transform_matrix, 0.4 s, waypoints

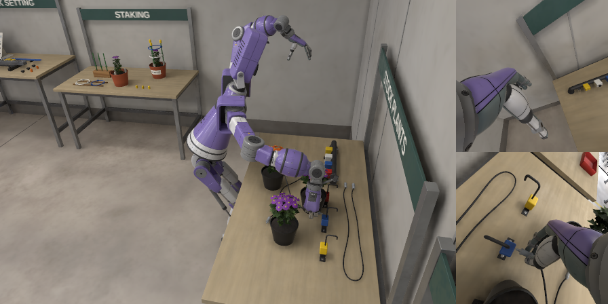R 419 -602 95, 11 40 -91, -30 -86 -41, 8, tips 16 35 124, 25 58 126, 6 59 124, -10 43 56. L 431 223 526, 0 0 -100, -100 0 0, 96, tips 15 12 123, 21 -106 124, 4 -106 125, -13 -107 122. Base. Camera 134 -1840 1231, -6 84 -54, 100 4 -5
right matrix: 0.946 -0.304 0.109 0.419 -0.322 -0.859 0.397 -0.602 -0.027 -0.411 -0.911 0.095; gripper: 0.008; thumb: 0.016 0.035 0.124; index: 0.025 0.058 0.126; middle: 0.006 0.059 0.124; ring: -0.010 0.043 0.056
left matrix: 0.000 -1.000 0.000 0.431 -1.000 0.000 0.000 0.223 0.000 0.000 -1.000 0.526; gripper: 0.096; thumb: 0.015 0.012 0.123; index: 0.021 -0.106 0.124; middle: 0.004 -0.106 0.125; ring: -0.013 -0.107 0.122
base: 0.000 0.000 0.000

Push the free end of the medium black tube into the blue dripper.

right matrix: 0.946 -0.305 0.113 0.415 -0.324 -0.860 0.395 -0.600 -0.023 -0.410 -0.912 0.060; gripper: 0.000; thumb: 0.018 0.050 0.119; index: 0.022 0.049 0.123; middle: 0.005 0.053 0.122
left matrix: 0.000 -1.000 0.000 0.431 -1.000 0.000 0.000 0.222 0.000 0.000 -1.000 0.526
